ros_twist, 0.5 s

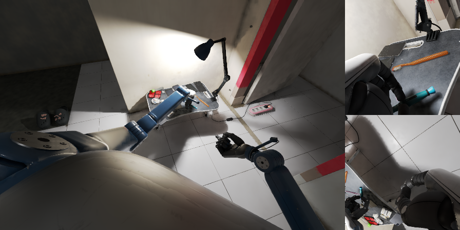R 635 13 459, 47 88 4, 2 4 -100, 0, tips 46 111 135, 41 156 173, 7 57 91, -14 54 83, -31 53 78. L 920 303 272, 9 3 -100, -99 -5 -9, 0, tips 25 -50 155, 26 -79 157, 10 -64 91, -14 -60 81, -31 -59 73. Camera 124 37 1115, 57 31 -76, 47 -88 0

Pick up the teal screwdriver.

right_twist: {linear: {x: 0.000, y: 0.000, z: 0.000}, angular: {x: 0.00, y: 0.00, z: 0.00}}
right_gripper: {position: 0.000}
right_thumb: {thumb_x: 0.000, thumb_y: 0.000, thumb_z: 0.000}
right_index: {index_x: 0.000, index_y: 0.000, index_z: 0.000}
right_middle: {middle_x: 0.000, middle_y: 0.000, middle_z: 0.000}
right_ring: {ring_x: 0.000, ring_y: 0.000, ring_z: 0.000}
right_little: {little_x: 0.000, little_y: 0.000, little_z: 0.000}
left_twist: {linear: {x: -0.035, y: -0.012, z: -0.005}, angular: {x: 0.03, y: 0.01, z: -0.70}}
left_gripper: {position: 0.000}
left_thumb: {thumb_x: 0.000, thumb_y: 0.000, thumb_z: 0.000}
left_index: {index_x: 0.000, index_y: 0.000, index_z: 0.000}
left_middle: {middle_x: 0.000, middle_y: 0.000, middle_z: 0.000}
left_ring: {ring_x: 0.000, ring_y: 0.000, ring_z: 0.000}
left_little: {little_x: 0.000, little_y: 0.000, little_z: 0.000}
